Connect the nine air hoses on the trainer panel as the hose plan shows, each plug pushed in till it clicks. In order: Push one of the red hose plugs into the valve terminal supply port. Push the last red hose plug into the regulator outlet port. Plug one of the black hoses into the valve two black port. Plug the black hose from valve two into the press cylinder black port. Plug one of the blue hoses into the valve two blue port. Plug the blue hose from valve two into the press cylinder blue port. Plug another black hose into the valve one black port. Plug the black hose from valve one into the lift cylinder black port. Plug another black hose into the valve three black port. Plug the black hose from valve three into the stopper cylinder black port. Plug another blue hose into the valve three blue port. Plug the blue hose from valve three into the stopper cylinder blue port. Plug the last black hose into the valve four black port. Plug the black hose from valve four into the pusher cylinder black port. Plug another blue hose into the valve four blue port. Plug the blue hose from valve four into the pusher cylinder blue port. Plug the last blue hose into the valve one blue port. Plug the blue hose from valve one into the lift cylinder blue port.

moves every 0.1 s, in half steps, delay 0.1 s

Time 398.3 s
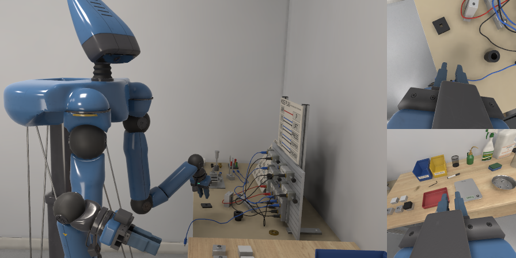C510 R482609464593537494493500400018e422649518 L519665716522587543589500454023e448652651

L494510483495524503500
L494512478493530504500
L493514477494532505500
L492514475493534508500
L492514475493534508500
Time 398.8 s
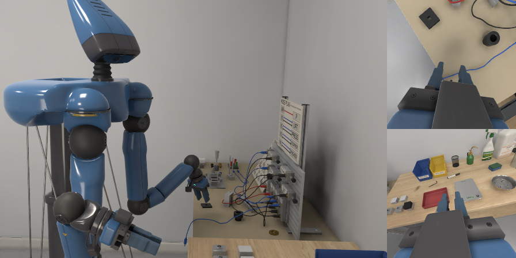C510 R482609464593537494493500400018e422649518 L517669711528591532574500433039e445652649

L493514477494534505500
L493514477495532507500
L491512478495530507500
L491510482496526506500
L494508487497518504500
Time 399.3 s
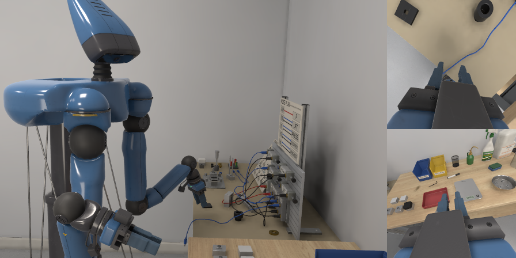C510 R482609464593537494493500400018e422649518 L515673704530594517548500412039e443652647

L499504494499508503500
hold
hold
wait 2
R500494500 L498494501
R500482500e500482500 L500480500e500482500
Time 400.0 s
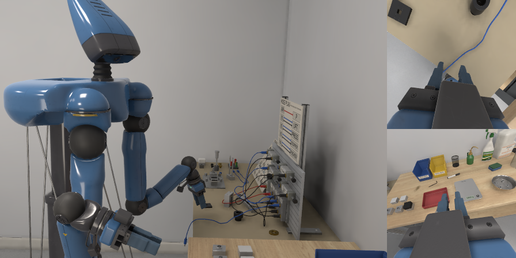C510 R482609464593537494493500400018e422649518 L515673703529594515545500411039e443652648

R500466500e499464503 L500466500e500464500
R500456500e500456500 L500456500e500456500
R498454501e501458497 L497456499e501458502
R498460501e501460502 L500460500e500460500
R500476500e499470507 L500474500e499468498
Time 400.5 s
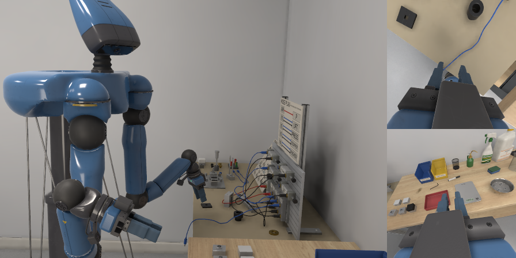C510 R482599464593537494493500400018e422640517 L515664703529594515545500411039e443644648

hold
L500500500
R500498500
hold
hold
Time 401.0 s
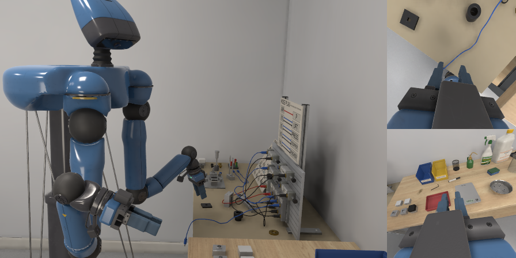C510 R482596464593537494493500400018e422637518 L515661703529594515545500411039e443640647

L499506498498508501500
L499512498496516506500
L497520499495524509500
L498524496496530511500
L498526496497532512500
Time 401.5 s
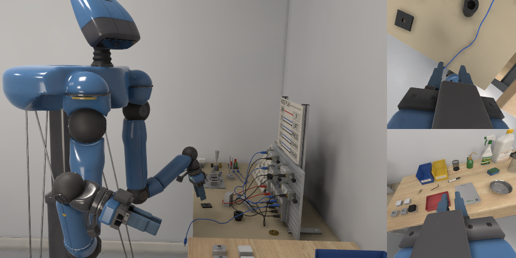C510 R482596464593537494493500400018e422636518 L515663703527596510535500406039e444640649

L496528497497534512500
L496528497497534512500
L496526497497534512500
L497526499500532513500
R500500500 L496526500502530513500
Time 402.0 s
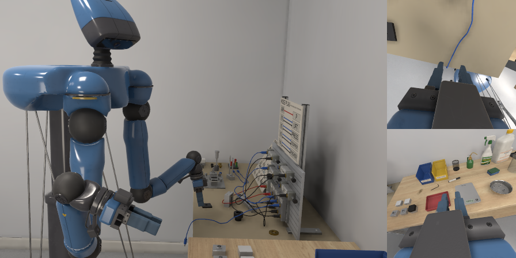C510 R482596464593537494493500400018e422636518 L514671702517599500503499400039e447639652

L497520499500526509500
L497512499501518506500
L497506499502510504500
hold
L500500500
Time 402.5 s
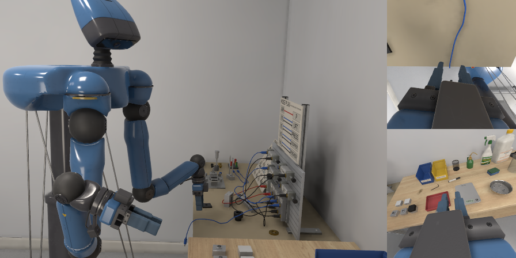C510 R482596464593537494493500400018e422636518 L513676702509600498482500402039e449639653

hold
hold
L501518502500498500484
L501540502
L499560503
L499568503
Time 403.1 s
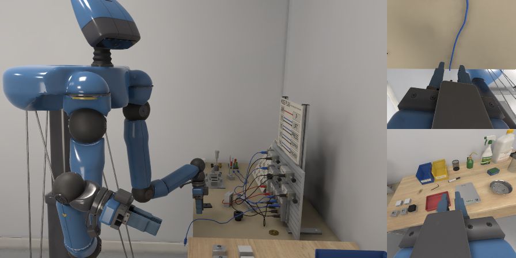C510 R482596464593537494493500400018e422636518 L514682702509600498483500401028e449639653

L501556502
L501538502
L500518500
hold
L500500500
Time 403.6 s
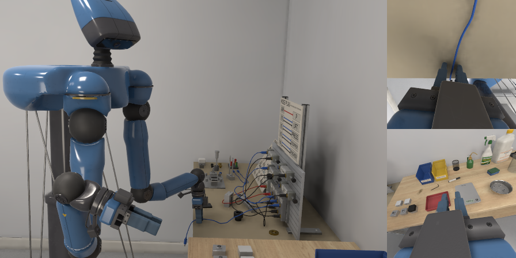C510 R482596464593537494493500400018e422636518 L514694702509600498483500401023e447639652

L500500500500500500476
hold
hold
hold
hold
hold
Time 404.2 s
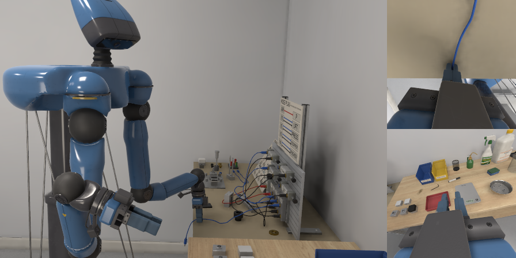C510 R482596464593537494493500400018e422636518 L514694702509600498483500401003e447639652

hold
hold
hold
hold
hold
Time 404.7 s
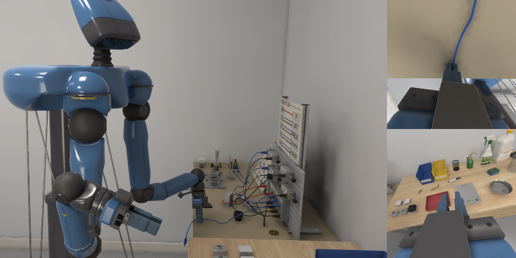C510 R482596464593537494493500400018e422636518 L514694702509600498483500401003e447639652

hold
L502476499500498496500
L504450498499494489500
L504436498498492487500
L504428498497494488500
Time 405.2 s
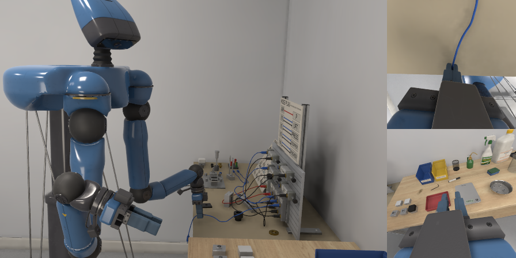C510 R482596464593537494493500400018e422636518 L514686702514599498486500401003e446639651

L506424499497494486500
L509424500497492486500
L506426499497492486500
L507430501498494487500
L509440500499500489500
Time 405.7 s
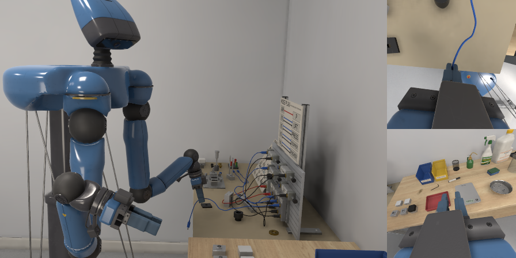C510 R482596464593537494493500400018e422636518 L516664702528596498493500400003e447639652

L513454500499510494500
L516480501500518500500
L516504501500520504500
L519514502500522504500
L520514504500522504500
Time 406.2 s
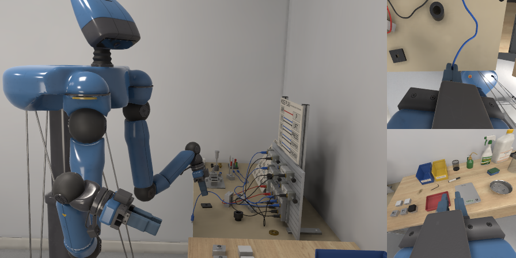C510 R482596464593537494493500400018e422636518 L520660702528596493478500403003e452639656

L520514504503522505500
L521512506503522505500
L521512507503522505500
L520512510503522505500
L522510514503522505500
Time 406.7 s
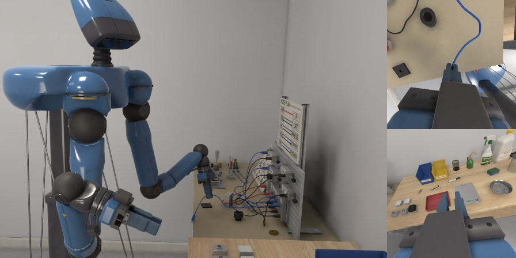C510 R482596464593537494493500400018e422636518 L525663703521597490459500409003e457637660

L520510514503522505500
L519510515505522506500
L519508515505524506500
L517506516506526508500
L515506517509526509500
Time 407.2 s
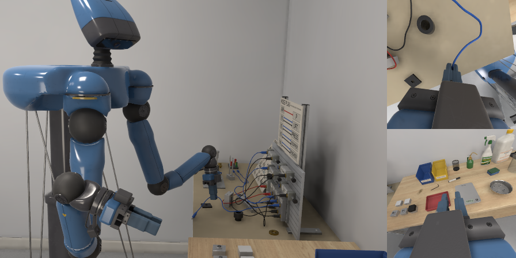C510 R482596464593537494493500400018e422636518 L531666708513599490440500420003e464635665

L514504515509526509500
L512502514512526510500
L509500513514526511500
L505498511514528511500
L504496509514528511500
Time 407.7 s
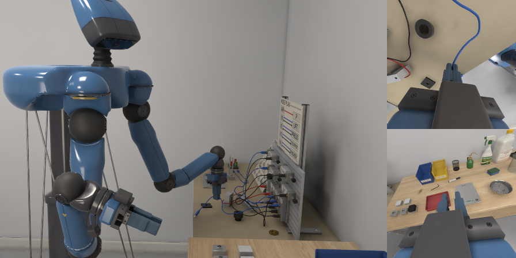C510 R482596464593537494493500400018e422636518 L534667712501600499421500438003e471632668

L503496505516526510500
L501494502515526508500
L500490500514526506500
L499488498512526505500
L498490496511524504500
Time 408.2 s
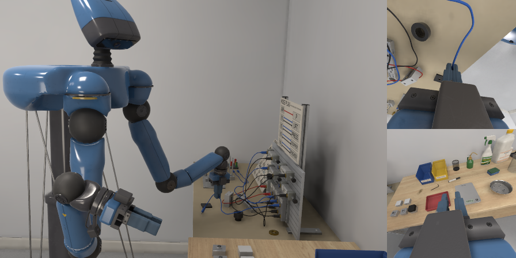C510 R482596464593537494493500400018e422636518 L535665713494599513408500460003e473632666

L497488495510522502500
L499486494508522503500
L499486494505524502500
L498486492505522502500
L500484491507522501500
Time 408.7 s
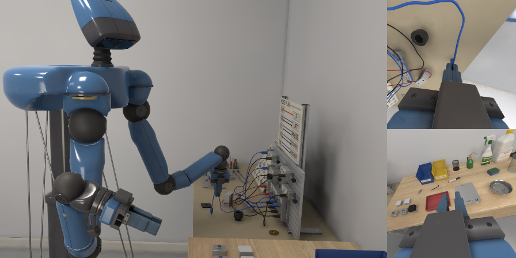C510 R482596464593537494493500400018e422636518 L534662711496598522402500482003e471633663

L501484493506522499500
L502486495504522500500
L505492497504522500500
L515512499498516501500
L523534502491510500500
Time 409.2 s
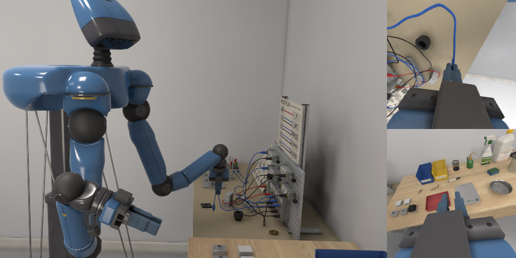C510 R482596464593537494493500400018e422636518 L536660709501597526400500504003e470634661

L526552503487504500500
L524564499483498502500
L522568491487498500500
L518566482493500499500
L514566473496504500500
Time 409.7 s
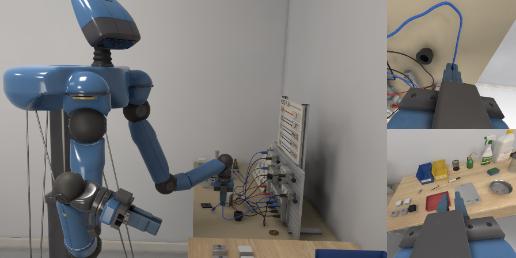C510 R482596464593537494493500400018e422636518 L542675709500599515400500505003e473633663

L514566469
L511558472499504498500
L509544478501504497521
L505524487
hold
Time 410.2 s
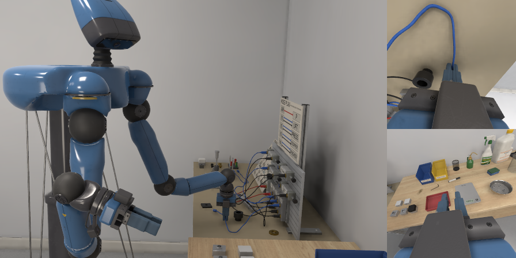C510 R482596464593537494493500400018e422636518 L545690702501599514400500508003e472634660

hold
hold
hold
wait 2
L500482500
L500462500
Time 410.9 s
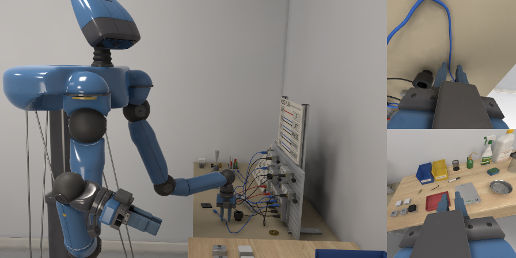C510 R482596464593537494493500400018e422636518 L545690702502599514400500508024e472634660

L500442500
L500430500
L500438500
L500458500
L500480500
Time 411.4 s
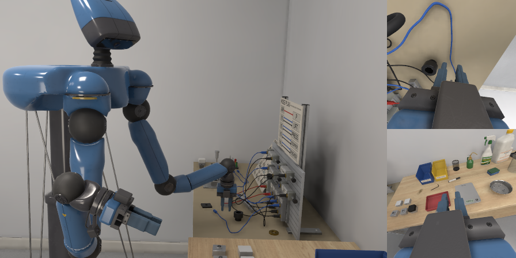C510 R482596464593537494493500400018e422636518 L545676701502599514400501508024e473633661

L501494502
hold
hold
hold
L498500501498492501500
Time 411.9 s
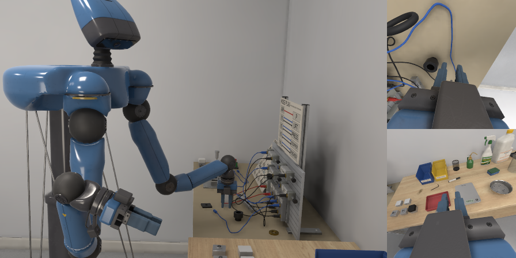C510 R482596464593537494493500400018e422636518 L545673702502599514400500508024e474633661

L497500504496484502500
L496502506496474500500
L497502508493468499500
L496502511493464499500
L495502509493464499500
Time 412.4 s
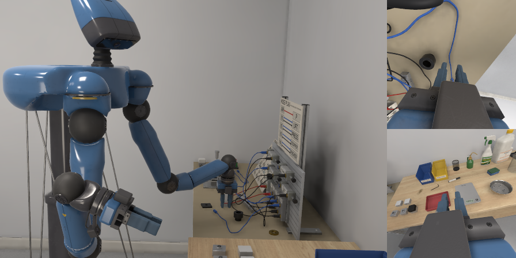C510 R482596464593537494493500400018e422636518 L545674704499600509402500482024e475632664

L496504506493464499500
L497504508493464499500
L498502510494464496500
L498502510494464496500
L495502509494464496500
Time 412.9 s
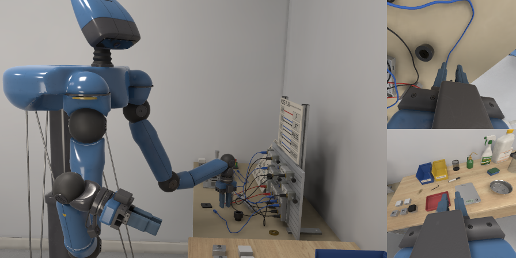C510 R482596464593537494493500400018e422636518 L544675705499600502412500453024e476631666

L495502509494464496500
L497502508496464495500
L500502509496466495500
L498504510496466495500
L498502510495464494500
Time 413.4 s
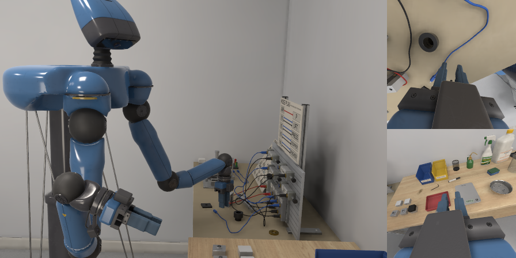C510 R482596464593537494493500400018e422636518 L543675708503600497433500426024e475631668

L498502510495464494500
L498502510496464493500
L498502510497464495500
L498502510497464495500
L498504510496464493500
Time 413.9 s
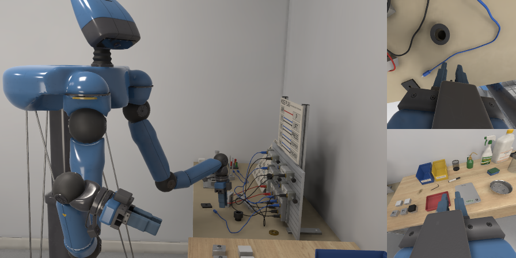C510 R482596464593537494493500400018e422636518 L543676711511599496466500406024e472632668

L500504509498466492500
L499502512499466494500
L499502512499464494500
L499502512501464493500
L497502512501464493500
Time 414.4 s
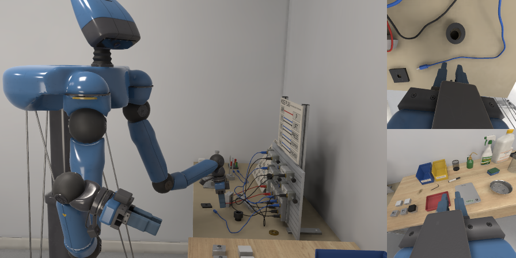C510 R482596464593537494493500400018e422636518 L543677714519598500500500400024e468633667

L497502512501464493500
L499502512501464493500
L499502512501464493500
L497502512501466493500
L497502512503466492500
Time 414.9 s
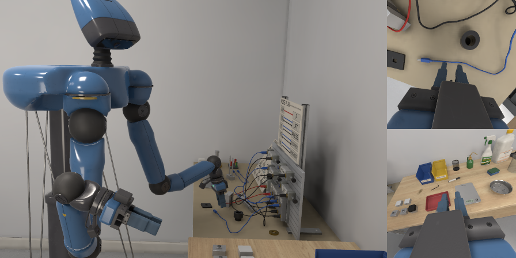C510 R482596464593537494493500400018e422636518 L542678717524597508534500406024e465635665

L498502514504464494500
L498502514504464494500
L497502512504464494500
L497502512504464494500
L495502513506464495500
